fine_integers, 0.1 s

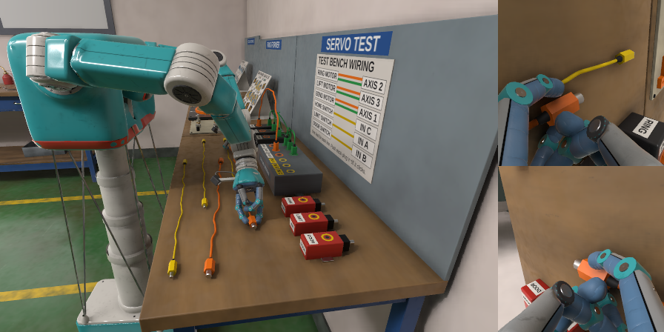R 468 -327 848, 6 -70 -71, 66 56 -50, 0, tips 0 26 79, 18 0 126, 0 23 128, 15 0 93. L 417 272 849, -15 70 -70, -67 45 60, 0, tips 0 -26 79, 30 0 123, 0 -30 123, 15 0 93. Base. Camera 426 -950 1256, 5 92 -39, 100 -5 0
46810,-32654,84781,8939,24813,-9893,0,0,2577,7946,1832,0,12576,0,2300,12769,1489,0,9264,41736,27246,84923,-10860,25460,11506,0,0,-2585,7894,2956,0,12329,0,-2993,12309,1478,0,9281,0,0,0

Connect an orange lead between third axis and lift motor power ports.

46794,-32702,84724,8935,24818,-9902,0,0,2296,8434,1128,100,12375,0,910,12244,1835,0,8418,41738,27236,84925,-10887,25469,11492,0,0,-2344,8456,2965,0,12324,0,-3002,12304,1778,0,8385,0,0,-1
